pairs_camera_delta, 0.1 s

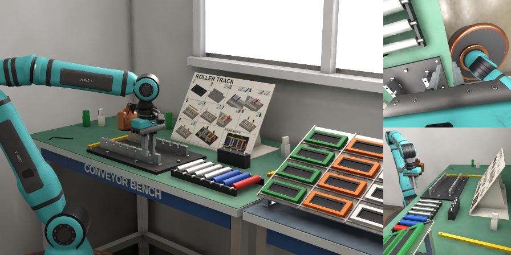R -145 83 2056, 1 97 25, -70 19 -69, 22. Base. Camera 1508, -1 -97 -25

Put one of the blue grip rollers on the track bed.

position x=+13 y=+1 z=-3 rotation rx=+0.0 ry=+2.4 rz=+0.6 | base forward=+0 left=+0 turn_left=+0.0
